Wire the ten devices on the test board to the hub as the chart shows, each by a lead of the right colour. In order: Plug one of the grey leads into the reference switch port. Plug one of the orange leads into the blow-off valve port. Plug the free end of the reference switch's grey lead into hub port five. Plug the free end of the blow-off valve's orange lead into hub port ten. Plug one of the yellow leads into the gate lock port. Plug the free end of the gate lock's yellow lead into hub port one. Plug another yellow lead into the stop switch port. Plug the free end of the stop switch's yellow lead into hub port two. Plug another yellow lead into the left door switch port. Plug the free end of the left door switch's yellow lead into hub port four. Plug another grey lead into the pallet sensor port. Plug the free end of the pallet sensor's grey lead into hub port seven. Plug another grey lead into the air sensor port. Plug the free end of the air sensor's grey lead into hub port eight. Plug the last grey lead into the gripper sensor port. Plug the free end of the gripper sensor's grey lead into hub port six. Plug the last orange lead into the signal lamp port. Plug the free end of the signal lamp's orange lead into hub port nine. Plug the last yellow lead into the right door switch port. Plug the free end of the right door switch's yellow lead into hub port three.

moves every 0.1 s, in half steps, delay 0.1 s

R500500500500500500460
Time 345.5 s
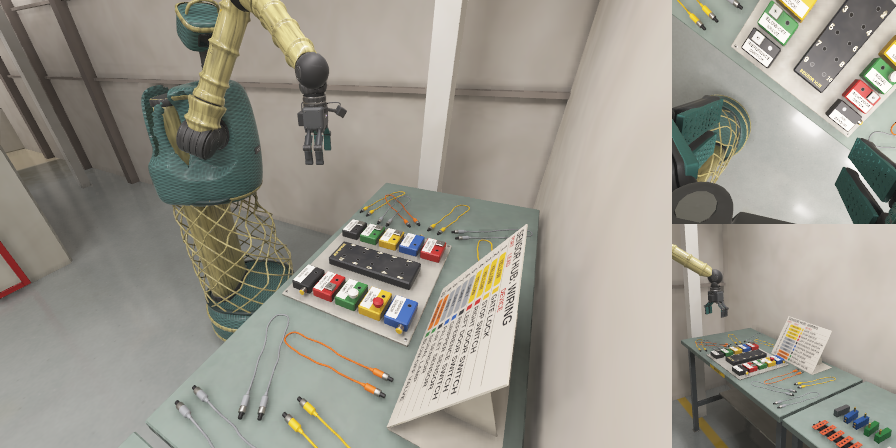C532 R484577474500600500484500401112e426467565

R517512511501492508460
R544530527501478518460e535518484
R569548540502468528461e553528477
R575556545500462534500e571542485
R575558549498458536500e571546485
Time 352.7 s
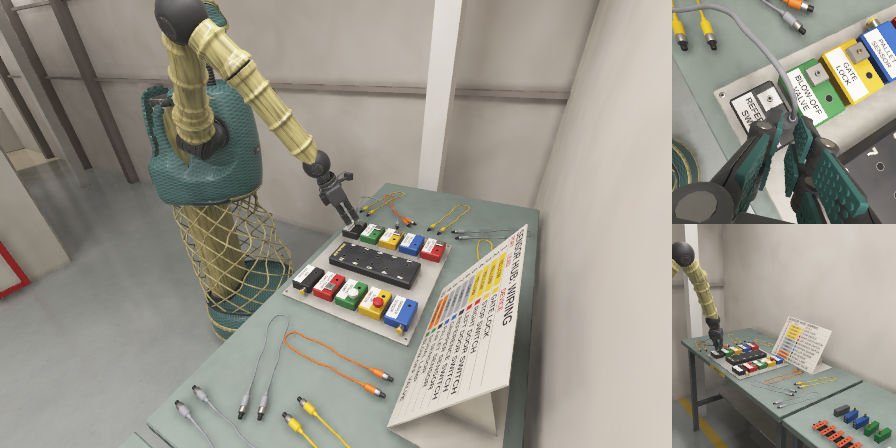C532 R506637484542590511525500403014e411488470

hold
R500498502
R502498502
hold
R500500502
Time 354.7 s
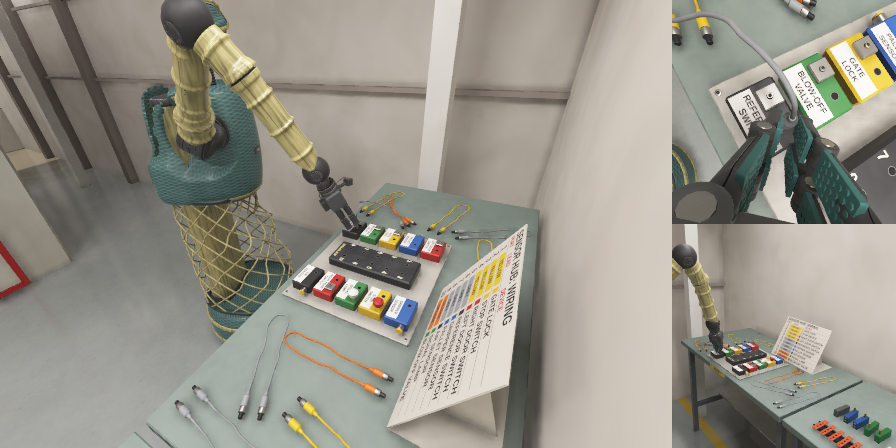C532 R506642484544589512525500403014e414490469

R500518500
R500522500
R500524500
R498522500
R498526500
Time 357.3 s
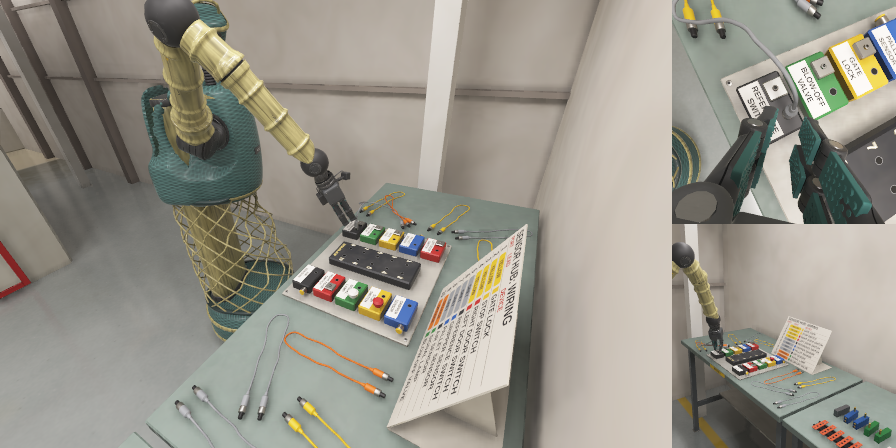C532 R502634483537592512533499406025e405489465

R537432508484456531500
R551442519480456529500
R560450524478456527500
R566464528478458525500
R568476528475458522500
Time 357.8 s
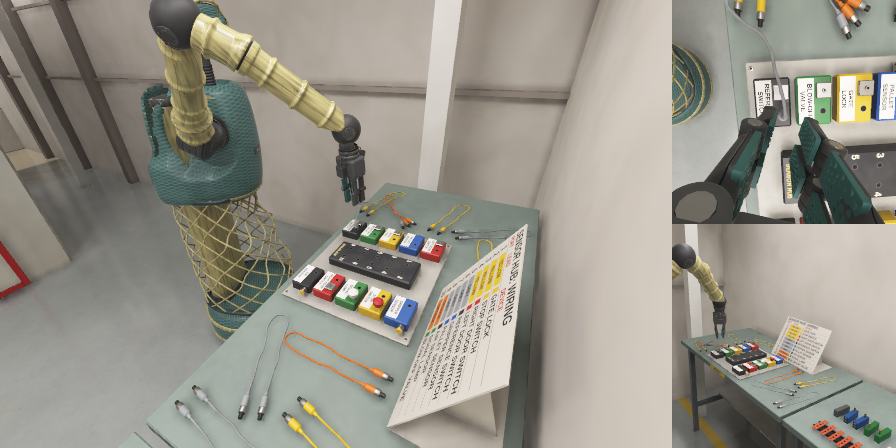C532 R512617486507600505567499426025e412489468

R566484530473458520500
R564486534471458518500
R562492534469458514500e584502585
R560496534469456512500
R558502532469456510500
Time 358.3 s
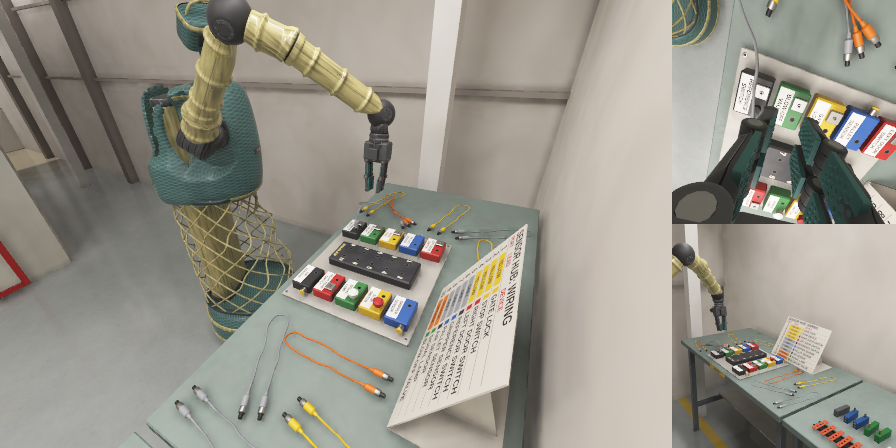C532 R531612494490597476592500461025e440490493

R556506532466458508505
R554510533464458504500
R550514533466458500510
R548518529466458498500
R546522527466458496505e536510592
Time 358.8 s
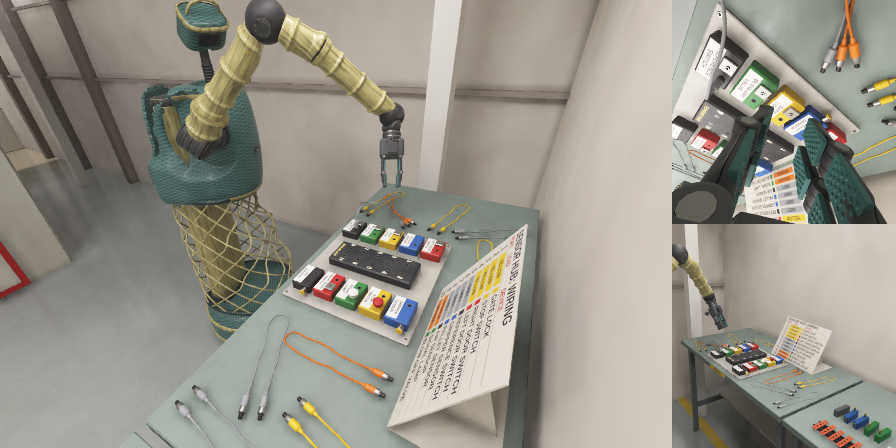C532 R545614502498586448600500496035e453491514

R546528527466456494500
R544536525465456490505
R541542521467456488500
R535550520469458486505e533530602
R529560514471460484500e536542596
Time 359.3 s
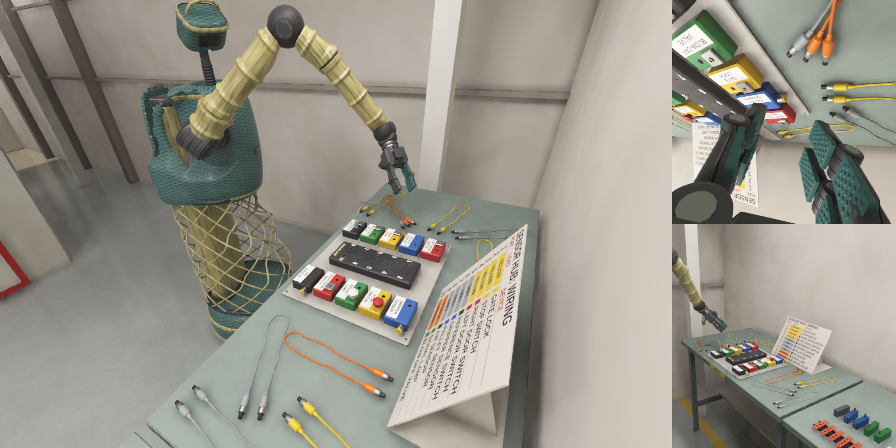C532 R558622509527565429594500535045e463495540

R521566509475462484500e537550584
R510566505481470487500e535550552
R502556504489480491500e530542506
R498530498e517522487
Re505506490
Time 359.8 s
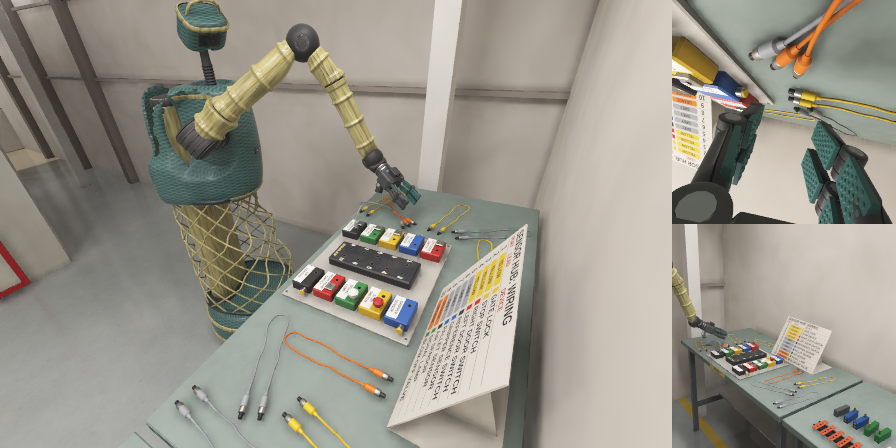C532 R563640512555545430579500561050e473508555

hold
R500500502500500500500
R502504500502500496470
R508512497511500485500
R512518497521502477500
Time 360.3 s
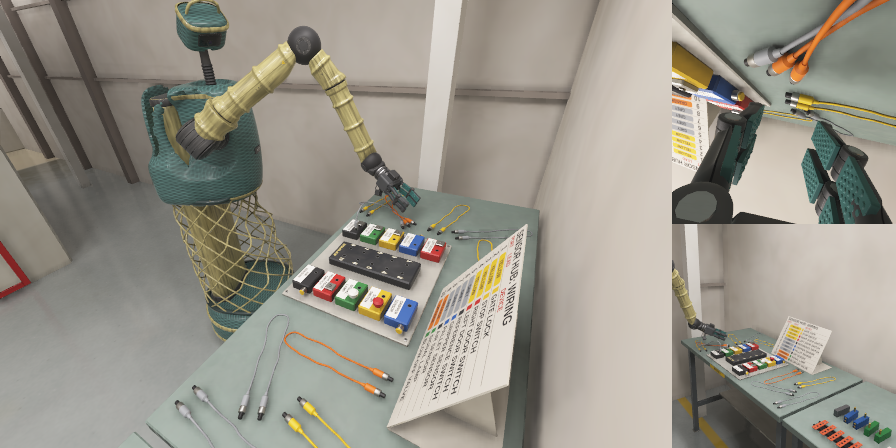C532 R564640512556544430579497562046e474509553

R506522494524502472500
R497524492524500470500
R492522493522500471500
R492520495522500473500
R494516494517500477500
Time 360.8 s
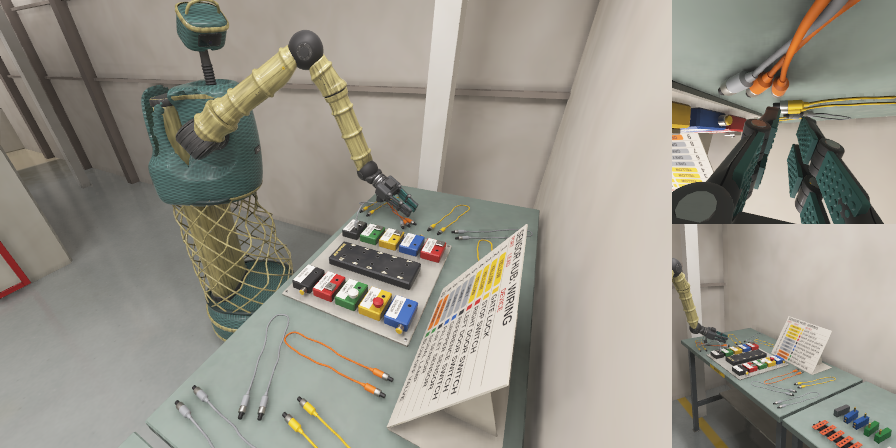C532 R564646510566543438575467557020e475512542

R494510496511500485500e501512458
R496504500505500492500
R498500500502500498500
R498502498496500504500
R496504496493500508500
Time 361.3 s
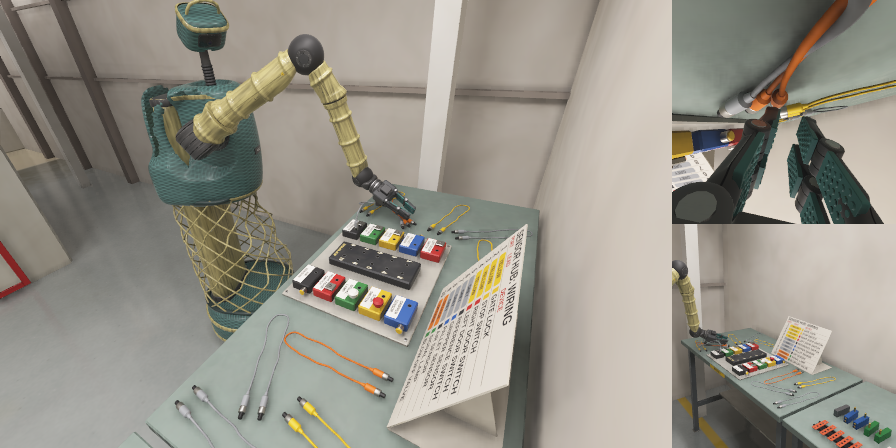C532 R563648510571540442570453553020e476514534

R496506496489500515500
R496508496485500521500
R498510500482500525500
R500510504480500525500
R503512510482500525500
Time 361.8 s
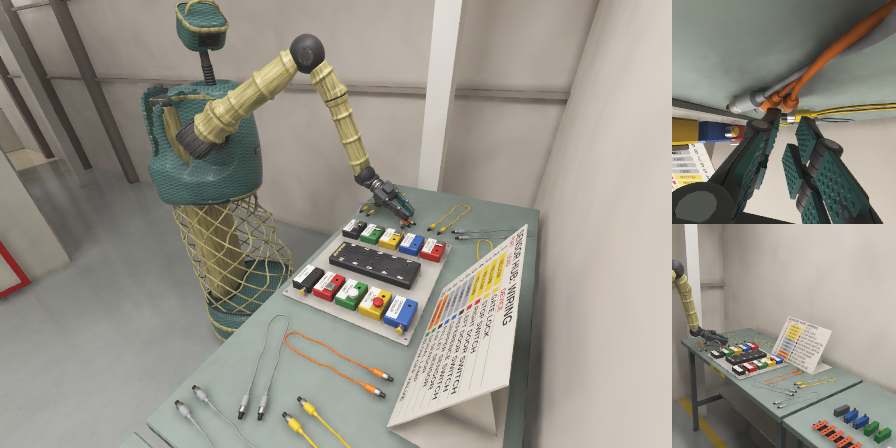C532 R562649509565543437576470558019e477514542

R503516514482500525500
R501522514482500525500
R501526514485500523500
R499526512
R497524510503500508479
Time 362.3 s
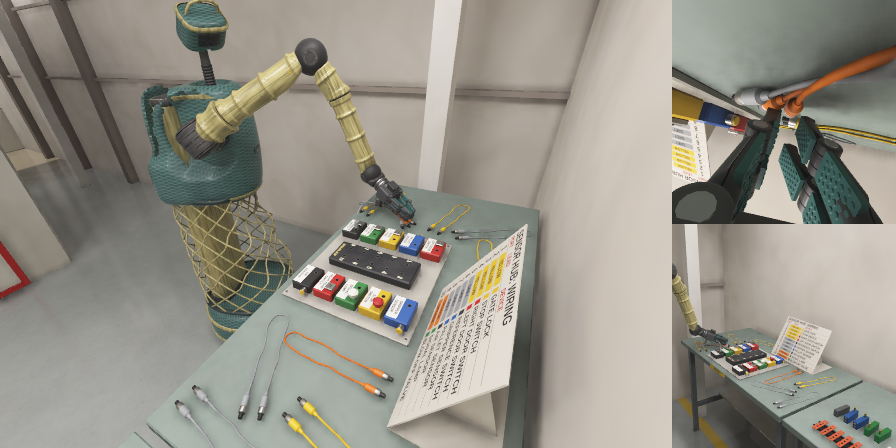C532 R564650510556543429579498561019e479518556

hold
R496524506504500504500
hold
hold
hold
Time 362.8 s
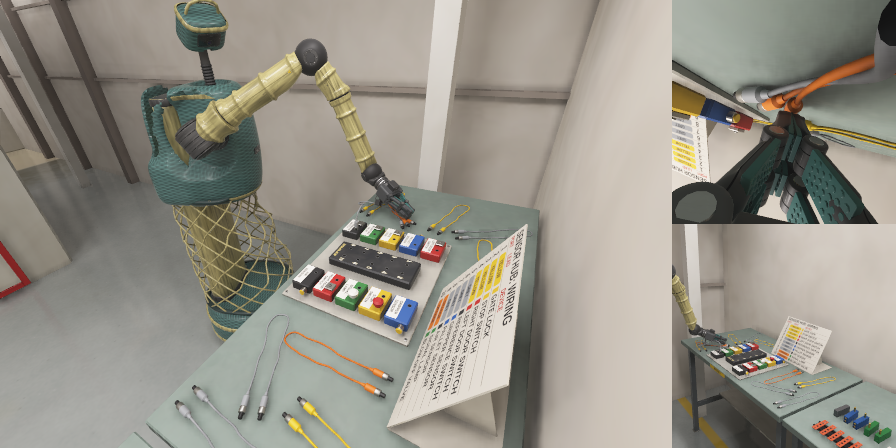C532 R563650511555543428580500561000e479518558

hold
hold
R500512502504500504514
R500498502504500504516e493486486
R500488502
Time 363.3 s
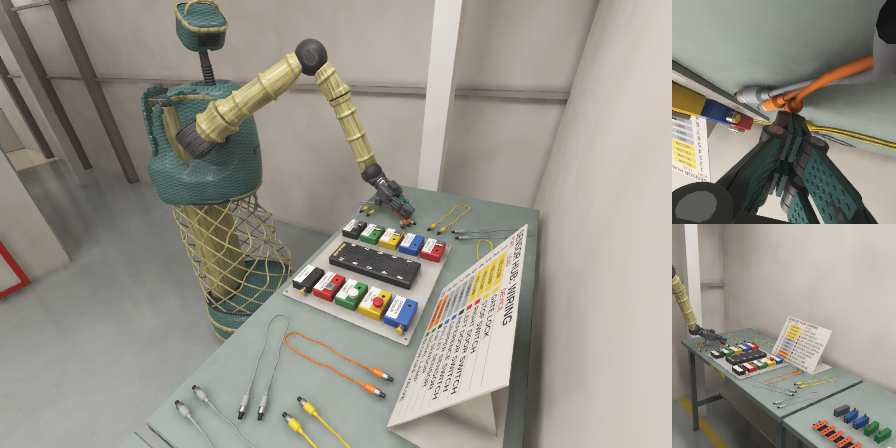C532 R563650512554543428580500561017e478517558

R500476498504500502528
R498454500
R500442502
R500460502
hold
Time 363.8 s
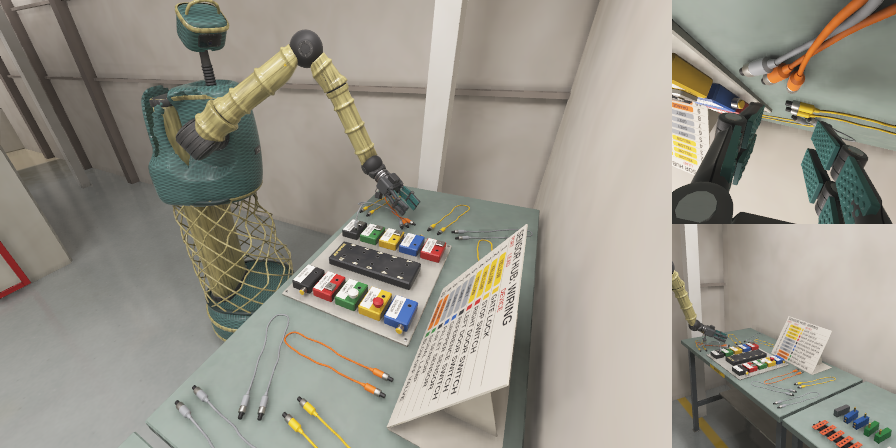C532 R563640512554545429579500561050e473509557

hold
hold
hold
hold
hold
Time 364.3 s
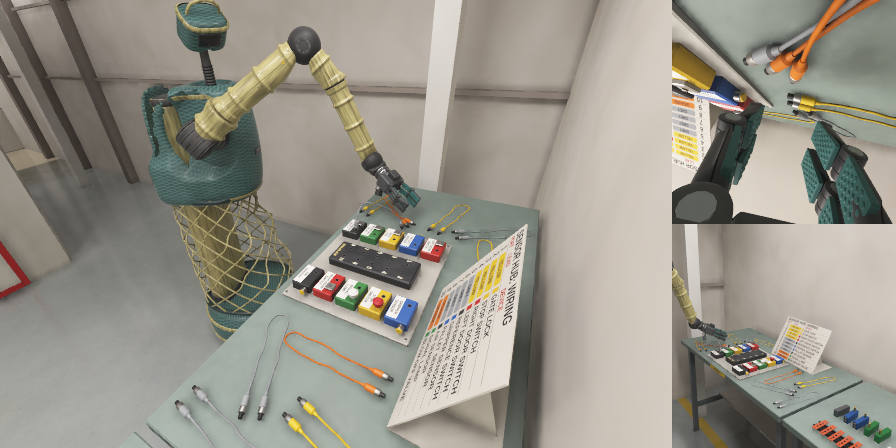C532 R563640512554546429580500561050e473509557

R498500498
hold
hold
hold
R508510493513500509469e497492460
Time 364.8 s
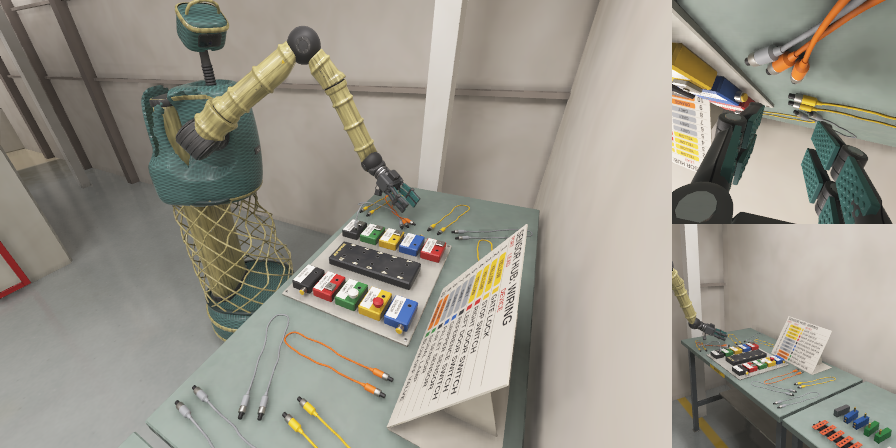C532 R563640511554546429580500561050e473509557

R513518485525500518500e495486424
R515520477531498522500
R517522477532498524500
R517524483532498524500
R515524485529498522500
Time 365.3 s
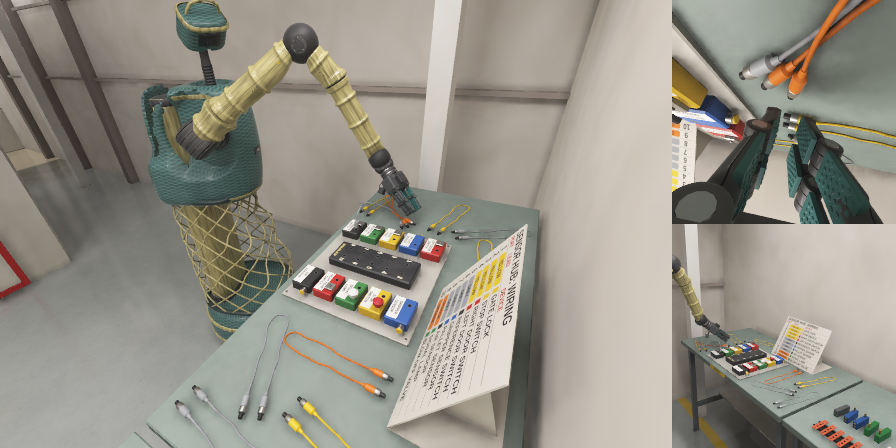C532 R566645507544569442579500561019e471507535

R509522485523498517500
R504522494515498509500
R500520500506498504500
R500520504502500502500
R498518500
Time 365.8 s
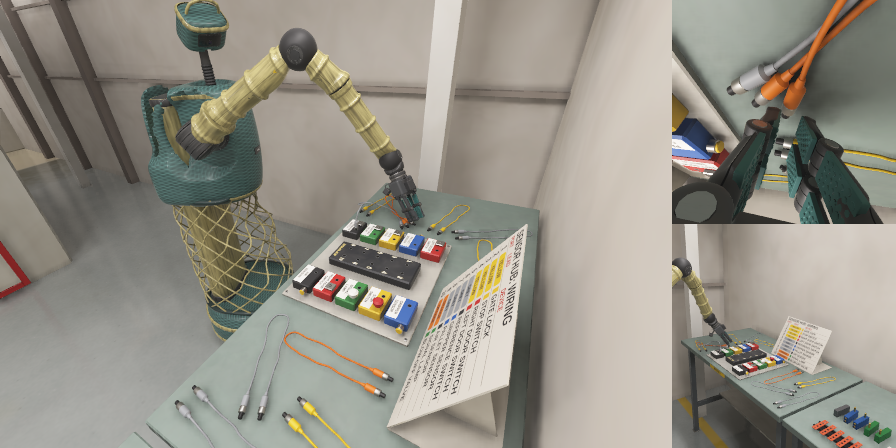C532 R568651505536581454578500562019e472511523

R498516498
hold
hold
R500498502500500500481
hold
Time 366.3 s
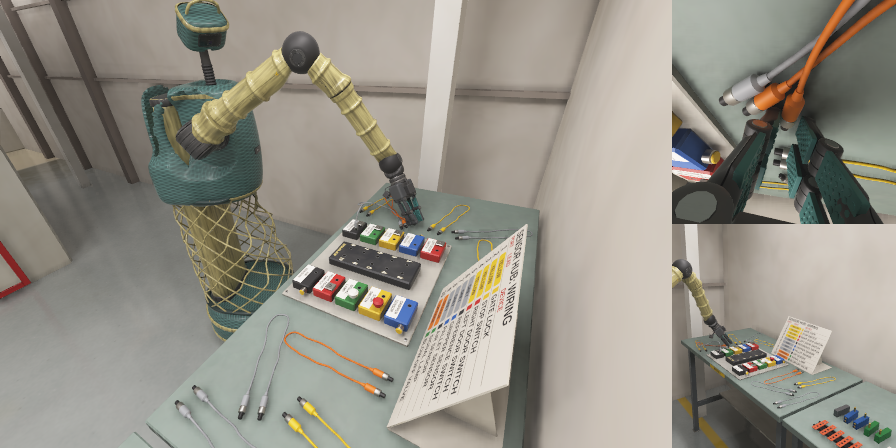C532 R568653504536581454579500561019e473512523

hold
hold
hold
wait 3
R504498504500496500500
R509494509500492500500e497500492
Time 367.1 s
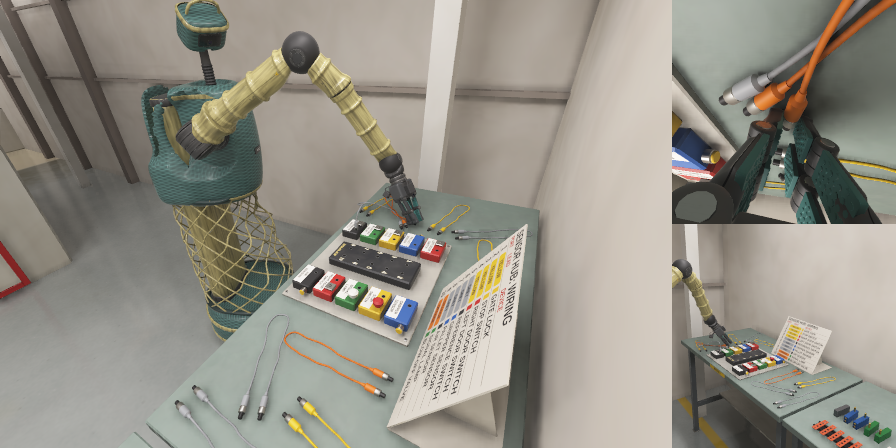C532 R568653505536581455578500562014e473512523

R517494515500486500500
R523496519500480500500
R525500518500478500500
R523502517500480498500
R515502513500486498500
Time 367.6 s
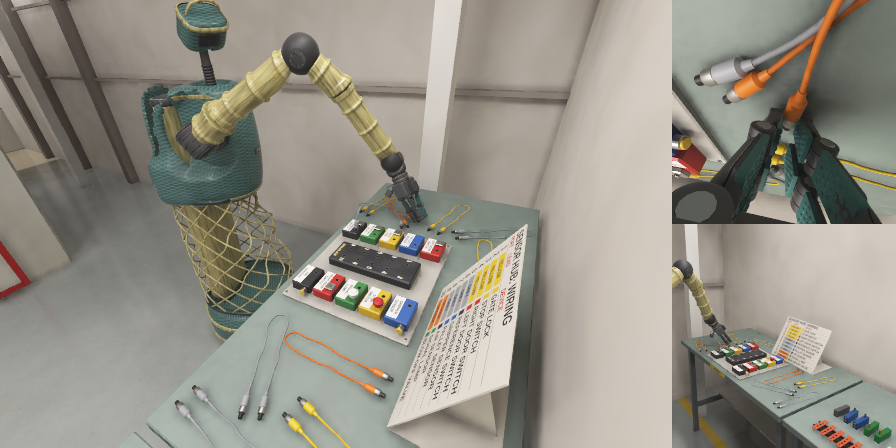C532 R573653509542581460568500573014e473513522

R509502509500492500510
hold
hold
hold
R498498500
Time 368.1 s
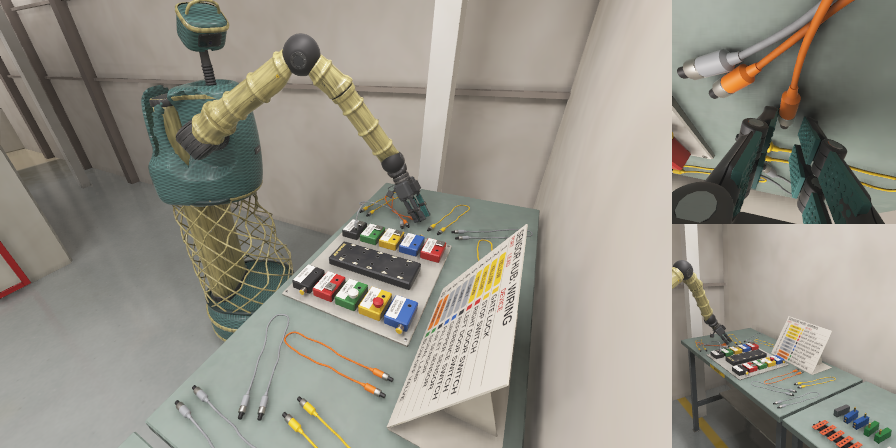C532 R575653510545581462564500577024e473514522

R498490502498500498500
R496480502496500494504
R489470509487500485500e493472553
R483464513480500477522e492470569
R483470515480500477500
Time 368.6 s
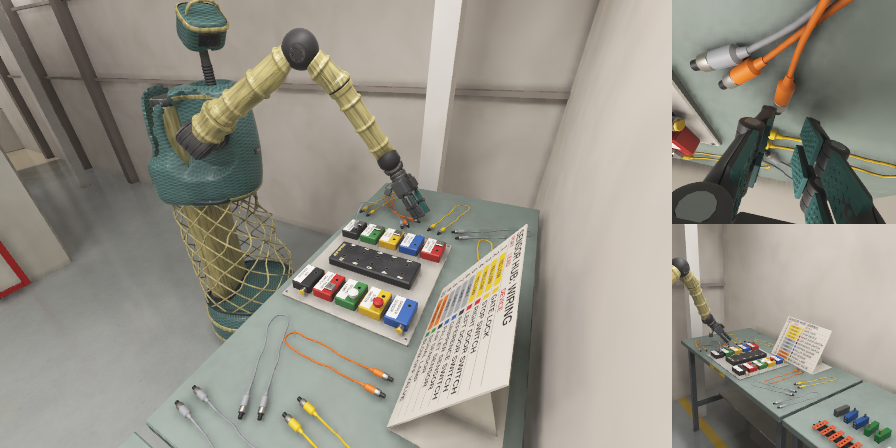C532 R574649511551575457564500577031e472510527

R487476511485500481500
R488484507485500483500
R488484507485502483500
R489484513487500483500
R489486513487500483500
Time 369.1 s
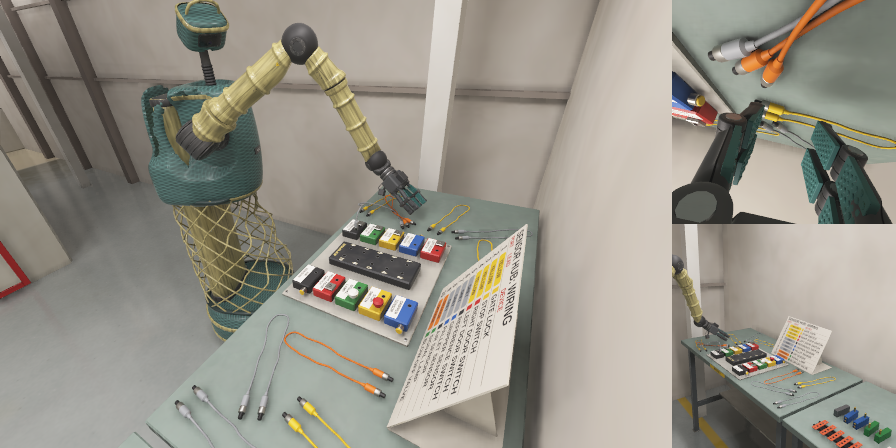C532 R570642514564556447564500577050e471507538

R488488507487500485500
R490490505487500485500
R494494504491500491500
hold
hold
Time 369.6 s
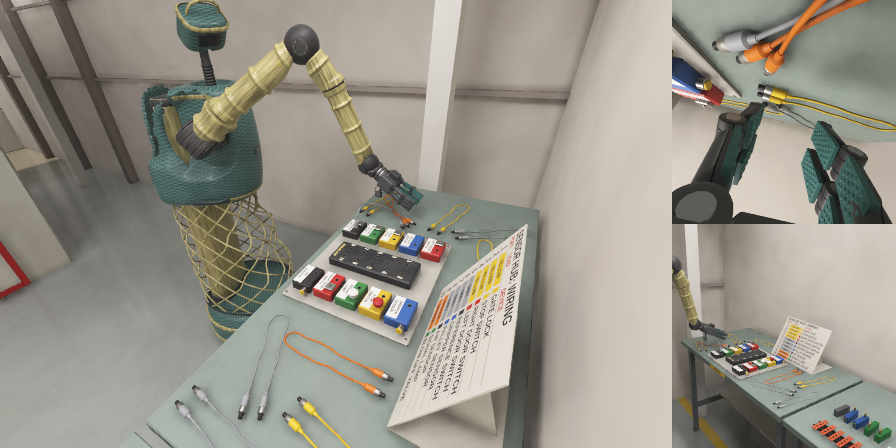C532 R568640516569545443564500577050e472508542

R500500500
R500500500500502500470
R500502494504504506500
R499506488511506511500
R501508484513508515500
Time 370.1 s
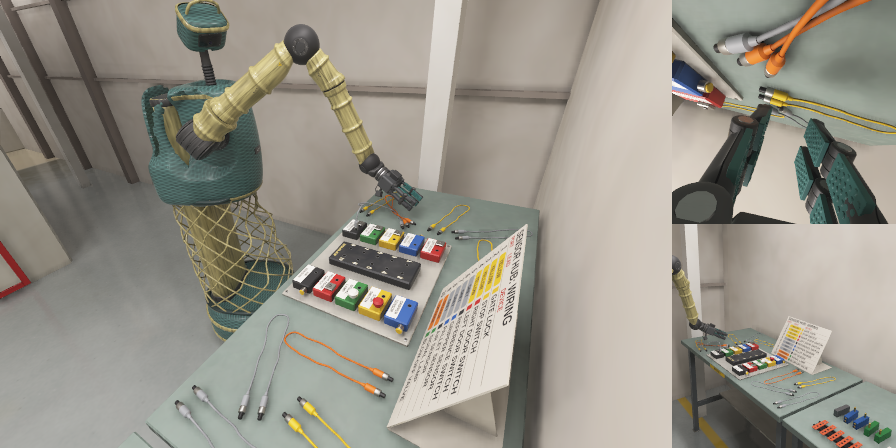C532 R568641515565550443566500575020e472507541

R501508484513510515500
R501508486513510515500e495496478
R501510486513508513500e496498472
R501510482515508513500
R499510482515508513500
